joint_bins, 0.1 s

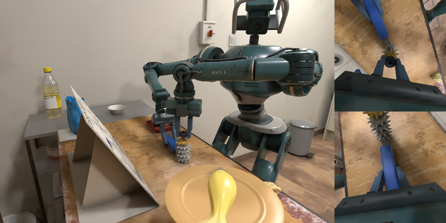R joints 78 56 -97 117 -100 38 -7, 439 -101 18, 25 59 -77, 92 -39 0, 34. L joints 100 14 -99 81 101 -85 97, 492 21 108, 0 0 -100, -52 85 0, 28. Torso joints 355. Base. Camera 985 484 414, -64 -70 -32, -74 67 0

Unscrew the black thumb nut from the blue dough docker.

128 128 128 128 128 128 128 0 128 128 128 128 129 128 165 0 128 128 128 128
